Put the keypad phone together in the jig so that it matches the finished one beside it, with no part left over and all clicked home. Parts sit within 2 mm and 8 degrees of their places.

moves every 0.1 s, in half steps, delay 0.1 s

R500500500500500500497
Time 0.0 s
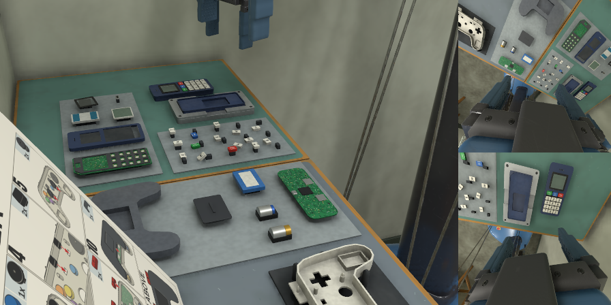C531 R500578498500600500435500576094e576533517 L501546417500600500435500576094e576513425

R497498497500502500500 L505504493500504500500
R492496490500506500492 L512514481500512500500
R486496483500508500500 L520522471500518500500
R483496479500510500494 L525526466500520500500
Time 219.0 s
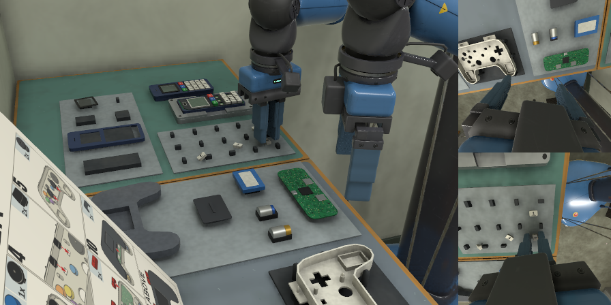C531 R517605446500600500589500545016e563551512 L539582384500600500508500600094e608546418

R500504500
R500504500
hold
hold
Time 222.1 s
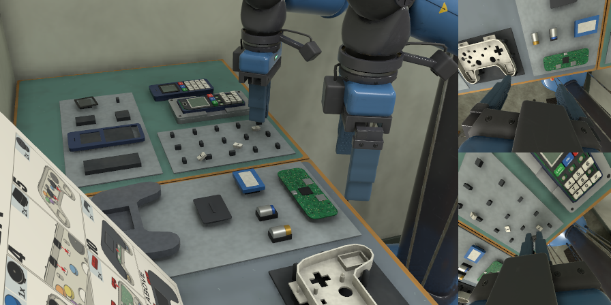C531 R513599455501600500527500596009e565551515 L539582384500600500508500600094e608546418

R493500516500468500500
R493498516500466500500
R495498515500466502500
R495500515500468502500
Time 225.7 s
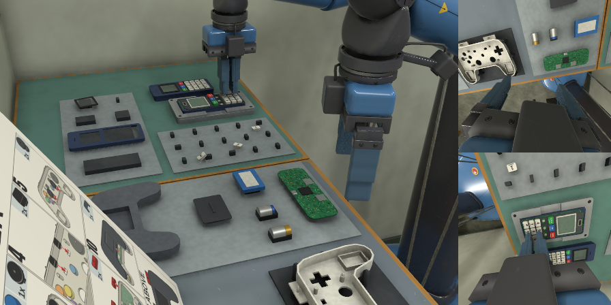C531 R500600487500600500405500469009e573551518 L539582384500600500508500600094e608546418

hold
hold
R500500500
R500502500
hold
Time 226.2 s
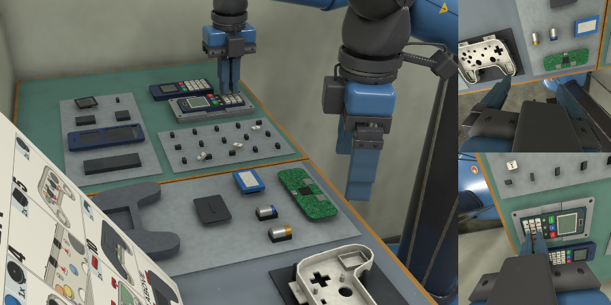C531 R500601487500600501405500469009e573551518 L539582384500600500508500600094e608546418

R500502500
R500502500
R500502500
hold
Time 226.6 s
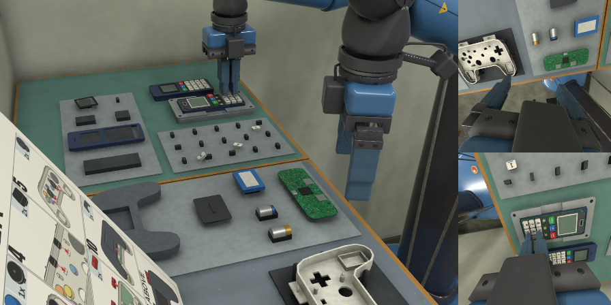C531 R500601487500600501405500469009e573551518 L539582384500600500508500600094e607546419

R500502500
hold
R500502500
hold
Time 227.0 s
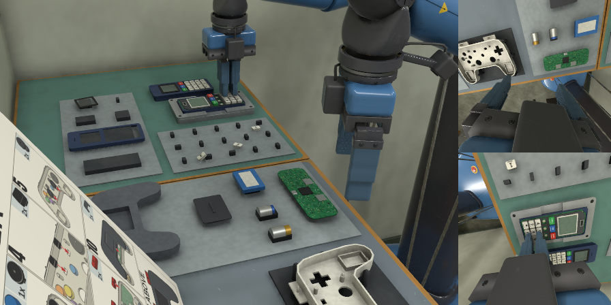C531 R500601487500600501405500469009e573551518 L539582384500600500508500600094e607546419

R500500500
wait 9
R502500500
hold
hold
R500500500498500500507
hold
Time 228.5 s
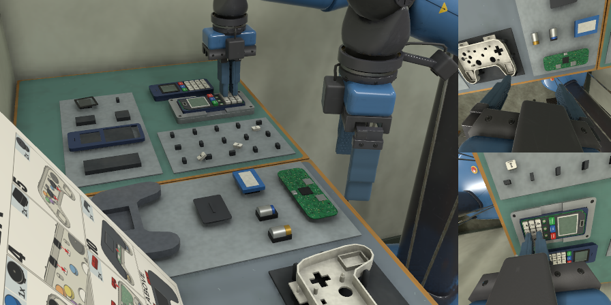C531 R500601487500600500405500469009e574550518 L539582384500600500508500600094e607546418

R500500500500500500500
hold
hold
hold
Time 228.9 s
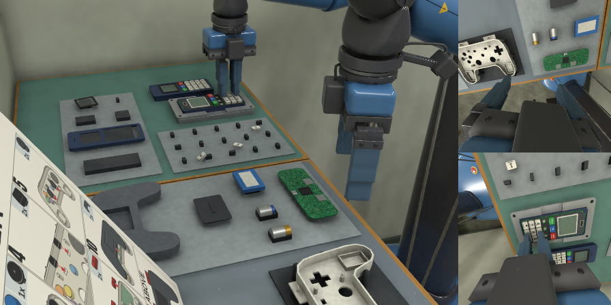C531 R500601487500600500405500469016e574550518 L539582384500600500508500600094e608546418

R502496502
R503492503
R508494508
R512496516
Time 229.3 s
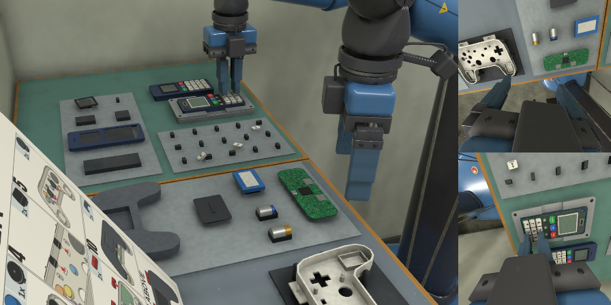C531 R501600488500600500405500469016e575550518 L539582384500600500508500600094e608546418

R509500514
R506502509
R503502505
hold
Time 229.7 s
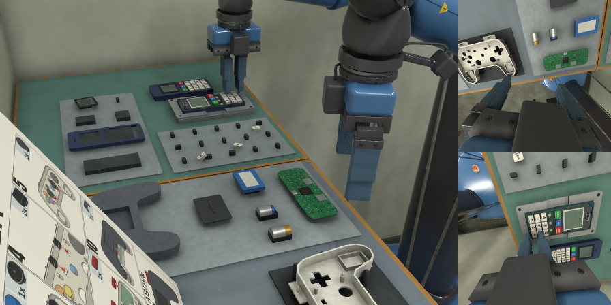C531 R503601490500600500405500469016e577550519 L539582384500600500508500600094e608546418

hold
hold
R500502500
hold
R500502500
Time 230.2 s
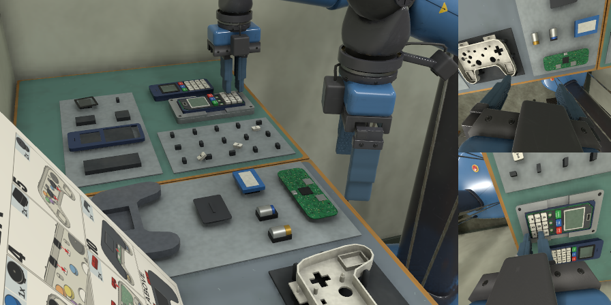C531 R502601490500600500405500469016e577550519 L539582384500600500508500600094e608546418

R500502500
R500504500
hold
R500502500
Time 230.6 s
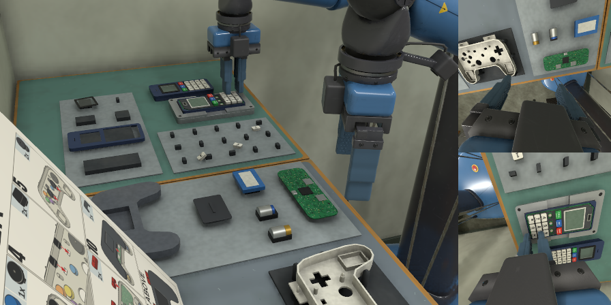C531 R502602490500600500405500469016e577550519 L539582384500600500508500600094e607546419

R500504500
R502506500
hold
R500508500
R500510500
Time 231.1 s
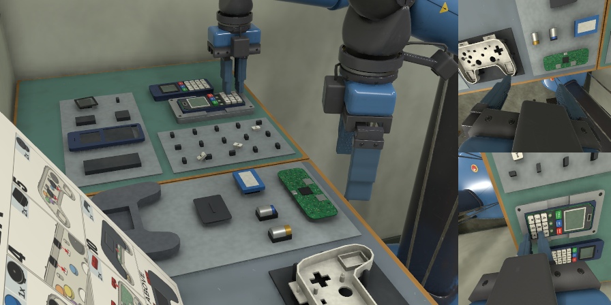C531 R502602490499600500405499469016e577550519 L540582384500600500508500600094e607546419

R500512500
R498500500500500500500
R500500500
hold
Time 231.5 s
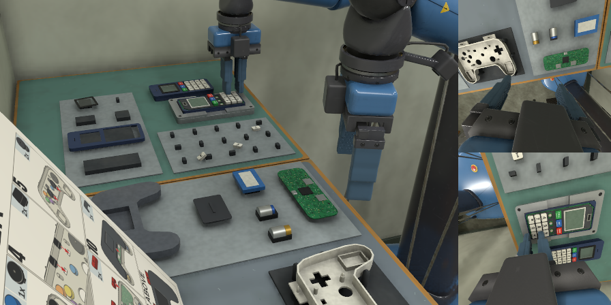C531 R502602490499600500405499469016e577550519 L540582384500600500508500600094e608546418

hold
hold
hold
R502500498
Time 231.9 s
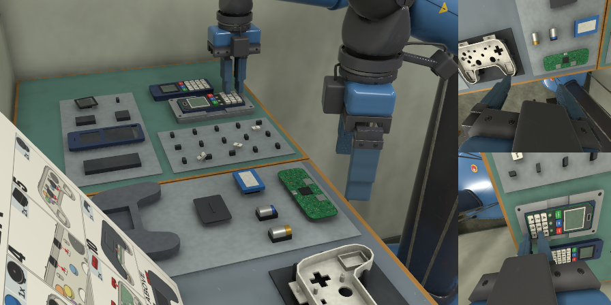C531 R502602490499600500405499469016e577550519 L539582384500600500508500600094e607546418

R503492495502502498500
R504484491500506498500
R505486485500516500500
R505494478500526500500
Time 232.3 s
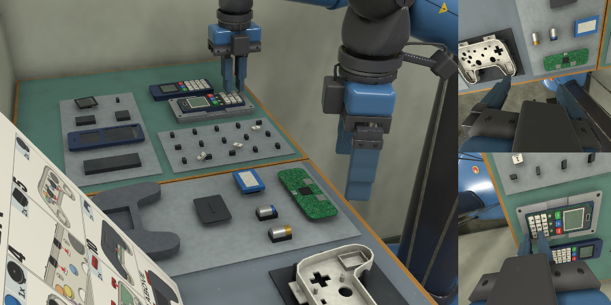C531 R503600488500600500404500473016e576550519 L539582384500600500508500600094e607546418

R507498476500530500500
R507500474500532500500
R505500474500532500500
R505498476500532500500
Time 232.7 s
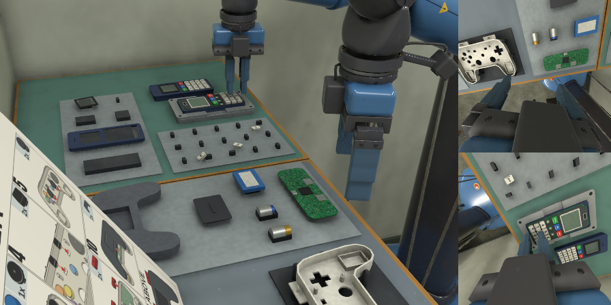C531 R504599483500600501400500496016e575550520 L539582384500600500508500600094e608546418

R507498476498532500500
R507500474498532500500
R507500476500532498500
R507500476500530498500
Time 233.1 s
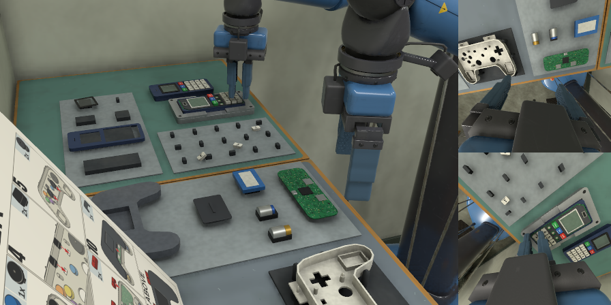C531 R506599477500600500402499521016e573550520 L539582384500600500508500600094e607546418

R507500476500530500500
R507498476500532500500
R507498476500532500500
R507500476498532500500
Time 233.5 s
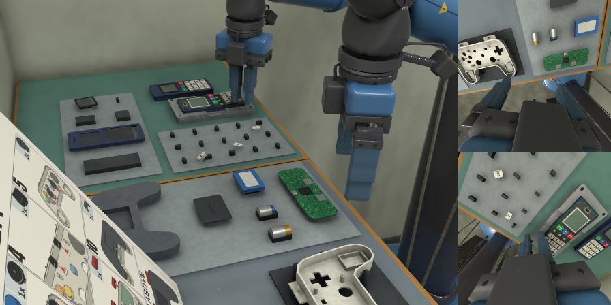C531 R507599472500600501410500544016e571551519 L539582384500600500508500600094e607546418

R507500476498532500500
R507500476500532500500
R507500476500530500500
R507500476500530500500
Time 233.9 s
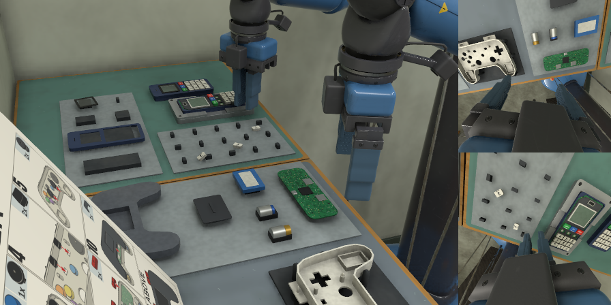C531 R509599467500600501424499565016e569551518 L539582384500600500508500600094e607546419

R505500476500532498500
R507500476500532498500
R507500476500532500500
R505500476498532500500
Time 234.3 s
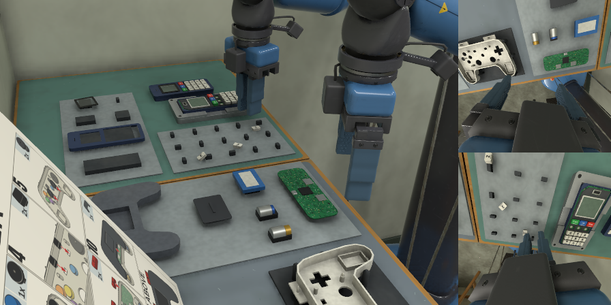C531 R511599461500600501442500582016e567551516 L539582384500600500508500600094e607546419

R504506481498530500500
R505514485500528500500
R503522493500520500500
R502524498500510500500
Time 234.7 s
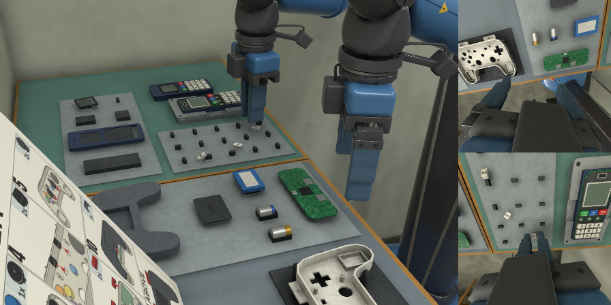C531 R511602457500600500462500592016e566551515 L539582384500600500508500600094e607546419

R502516500
R500504500
hold
hold
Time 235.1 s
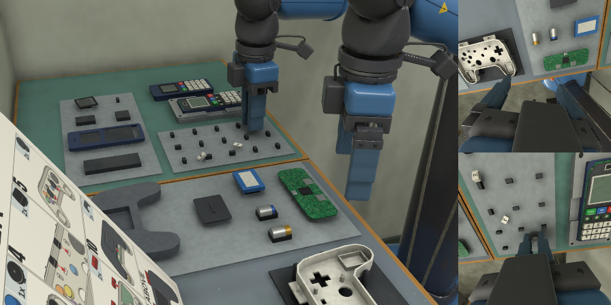C531 R512604457500600500464500593016e566551516 L539582384500600500508500600094e607546419

R500500500
R500502500
R500504500
R500504500
R500504500
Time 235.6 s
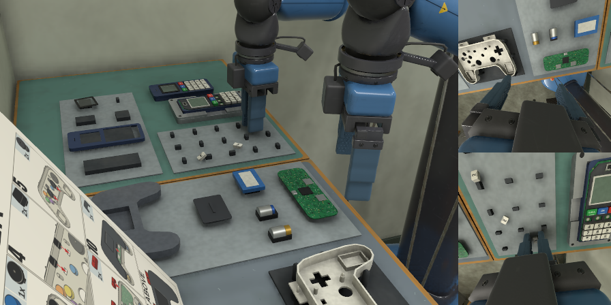C531 R511605457500600500464500593016e566551515 L539582384500600500508500600094e608546418

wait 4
R500500500500500500497
hold
hold
hold
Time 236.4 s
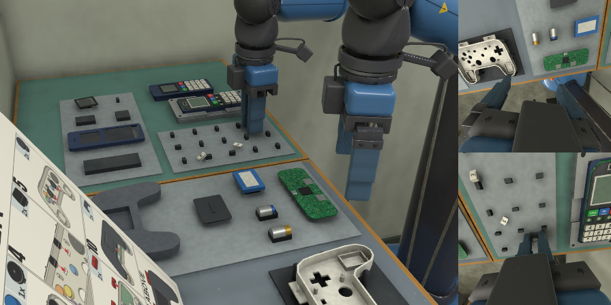C531 R511606457500600500464500593013e566551515 L539582384500600500508500600094e608546418

R500500500500500500497
hold
R500498502500500500497
hold
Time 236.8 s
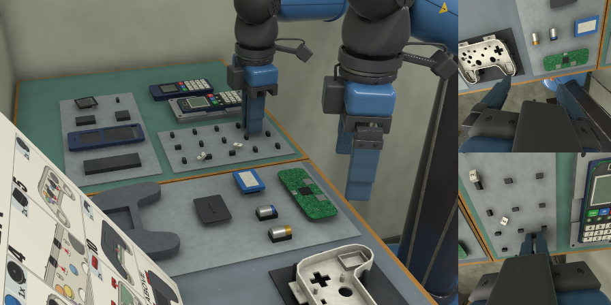C531 R511606457500600500464500593009e566551515 L539582384500600500508500600094e608546418

R500500500
hold
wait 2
R500488500500496500500
R500478500500490500500
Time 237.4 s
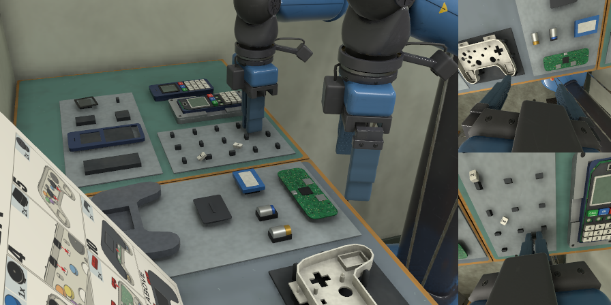C531 R511605457500600500463500593009e566551515 L539582384500600500508500600094e608546418

R500478500500480500500
R500480500500472500500
R497482505500468500500
R493486508500466500500
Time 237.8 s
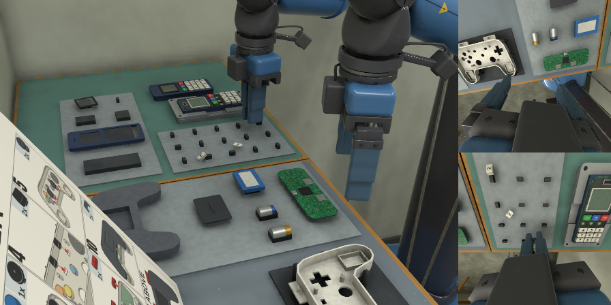C531 R511600457500600500446500584009e565551515 L539582384500600500508500600094e608546418

R490490512500466500500
R489496517500466500500
R489500517500466500500
R489500517500466500500
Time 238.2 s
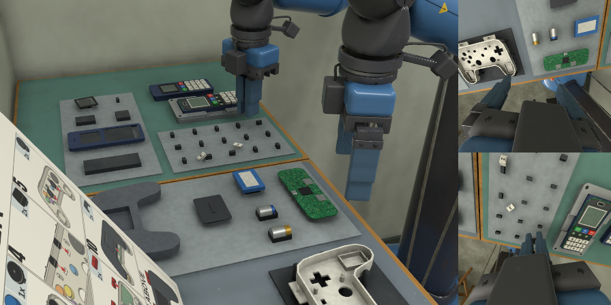C531 R509599461500600500425500567009e566551515 L539582384500600500508500600094e608546418

R489498517500466500500
R489498517500468500500
R487500517500468500500
R487500517500466502500
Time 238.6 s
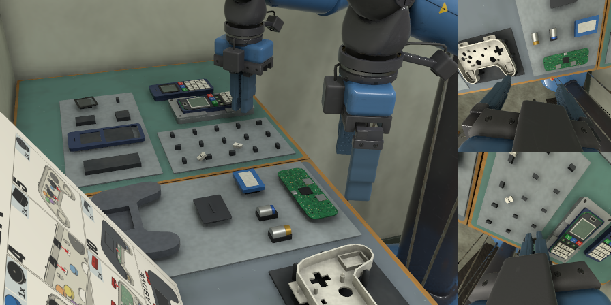C531 R506599464500600500411500545009e566551516 L539582384500600500508500600094e608546418

R489500517500466502500
R489500517502466500500
R487500517502466500500
R487500515500466500500
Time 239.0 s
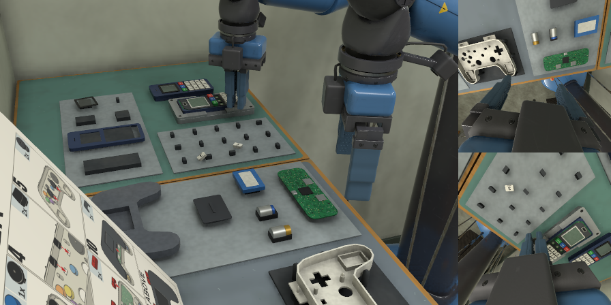C531 R503599468500600501402500520009e566551516 L539582384500600500508500600094e608546418

R487500515500468500500
R487500517500468500500
R487498517500466500500
R489498517500466500500
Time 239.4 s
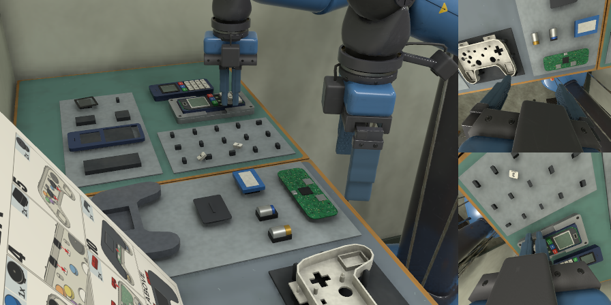C531 R500599472500600500400500494009e566551515 L539582384500600500508500600094e608546418

R489500517500466502500
R489502517500468502500
R491506514500478500500
R492510512500488500500
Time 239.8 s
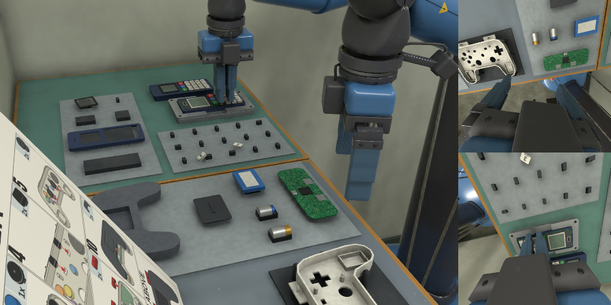C531 R498600475500600500404500471009e566551515 L539582384500600500508500600094e608546418

hold
R498502502
R500500500500500500500
hold
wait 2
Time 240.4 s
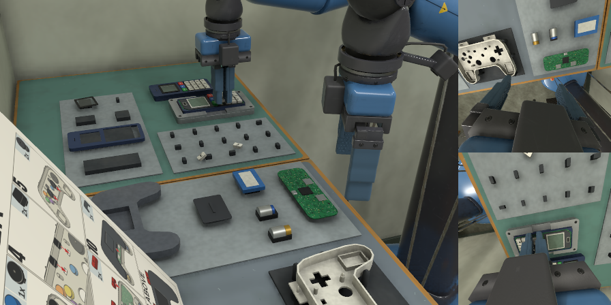C531 R497600476500600500405500469009e567551515 L539582384500600500508500600094e608546418

R500502500
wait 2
R502500500
R502502500
R500502500
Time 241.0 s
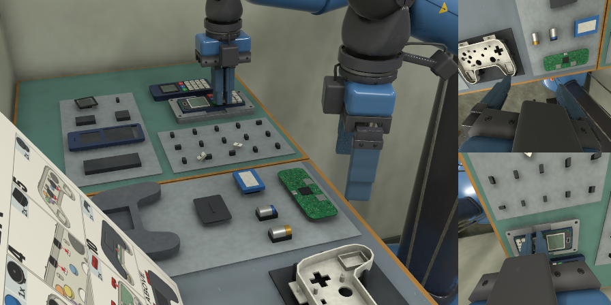C531 R498601476500600500405500469009e567551515 L539582384500600500508500600094e607546419

hold
R500502500
hold
hold
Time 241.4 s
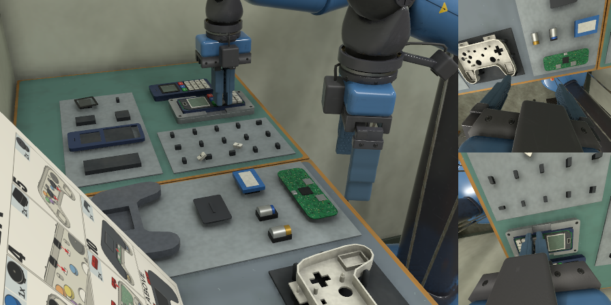C531 R497601476500600500405500469009e567551515 L539582384500600500508500600094e607546419

R500500500
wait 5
R500500500500500500507
hold
hold
hold
hold
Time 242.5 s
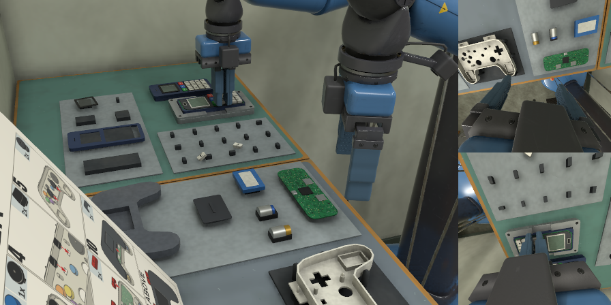C531 R497601476500600500405500469016e567551515 L539582384500600500508500600094e608546418

hold
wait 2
R500496500
R496492501
R490492500
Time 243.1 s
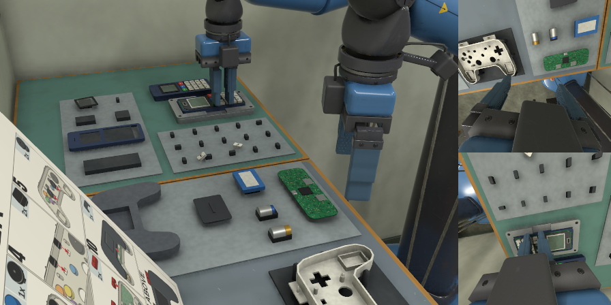C531 R497601476500600500405500469016e566551515 L539582384500600500508500600094e608546418

R484496500
R485500499
R491502498
R496502499
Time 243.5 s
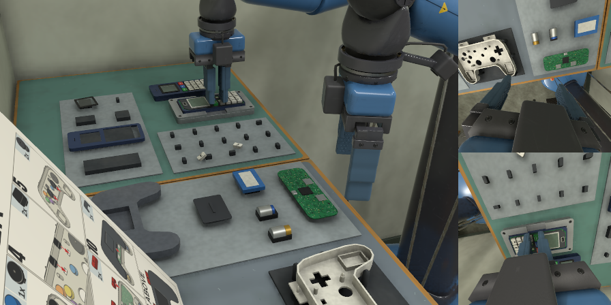C531 R494601476500600500405500469016e564551514 L539582384500600500508500600094e607546419

hold
hold
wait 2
R500502500
R500504500
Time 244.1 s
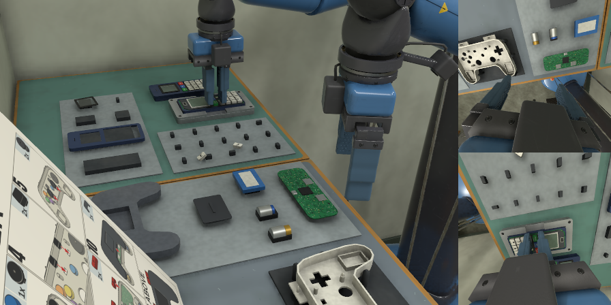C531 R494601476500600500405500469016e564551514 L539582384500600500508500600094e607546419

hold
R500502502
R502504500
R502504500
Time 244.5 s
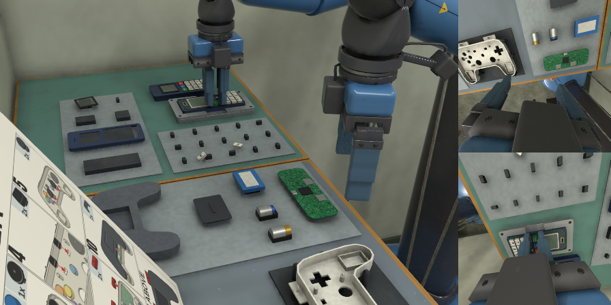C531 R494602476500600500405500469016e564551514 L539582384500600500508500600094e607546418

R500504500
hold
R500506500
hold
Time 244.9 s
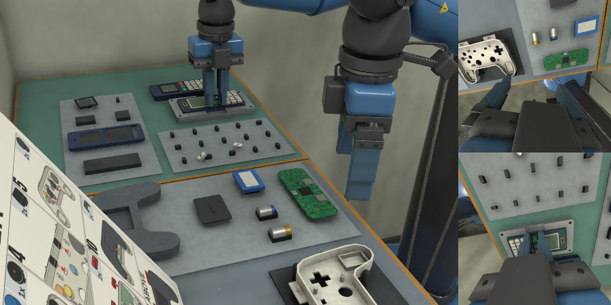C531 R494602476500600500405500469016e564551514 L540582384500600500508500600094e607546419

R502508500
R500510500
R500500500
hold
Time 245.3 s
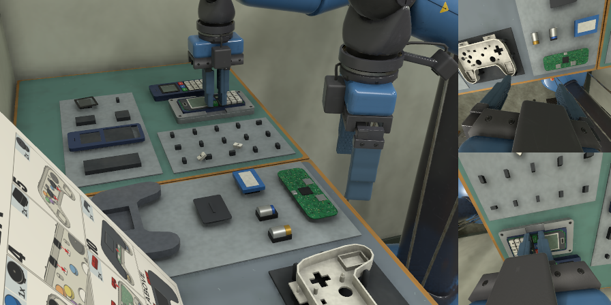C531 R494602476500600500405500469016e564551514 L540582384500600500508500600094e608546419

hold
hold
hold
hold
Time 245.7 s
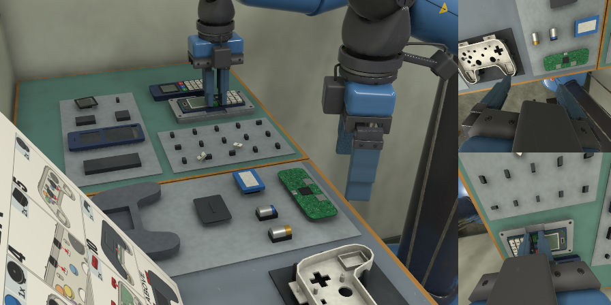C531 R494602476500600500405500469016e564551514 L539582384500600500508500600094e608546418

hold
hold
hold
hold
R501490494
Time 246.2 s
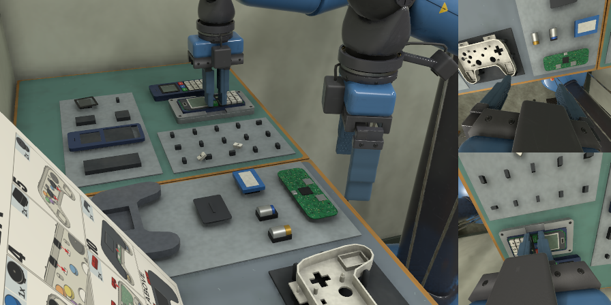C531 R494602476500600500405500469016e564551514 L539582384500600500508500600094e607546418

R499482488500504500500
R497486478500514500500
R498494472500526500500
R495498468500532500500
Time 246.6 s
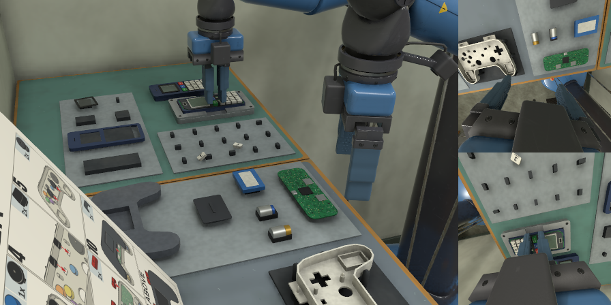C531 R494599472500600500403500477016e561551512 L539582384500600500508500600094e607546418

R495500468500532500500
R496500470500532500500
R497498468498532500500
R497500468498532500500
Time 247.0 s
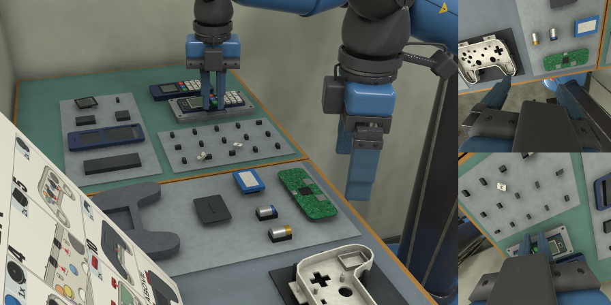C531 R493599465500600501400500502016e558551510 L539582384500600500508500600094e607546418

R495500468500532500500
R497498470500532500500
R497498470500532500500
R497500470500532500500
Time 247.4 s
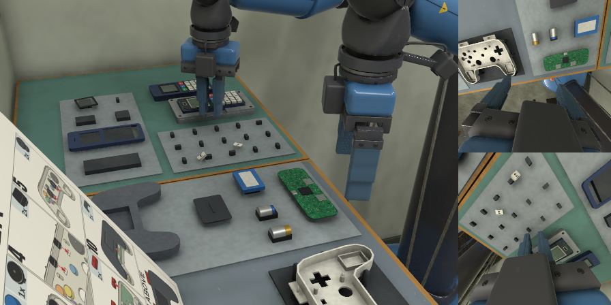C531 R492599458500600501404500527016e554550506 L539582384500600500508500600094e607546419

R499500467500532500500
R497498468498532500500
R497498470498530500500
R496498470500530500500
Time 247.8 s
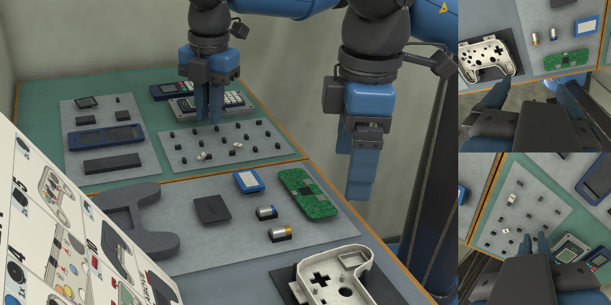C531 R492599451500600500413500550016e551549503 L539582384500600500508500600094e607546419

R495500468500532498500
R495500468500532500500
R497500468500532500500
R497500468498532500500
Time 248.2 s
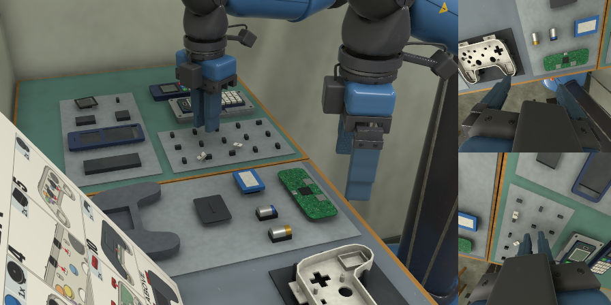C531 R491599444500600501428499570016e548548498 L539582384500600500508500600094e607546419

R497498470498532500500
R497498470500532500500
R497500468500530500500
R495506466500528500500
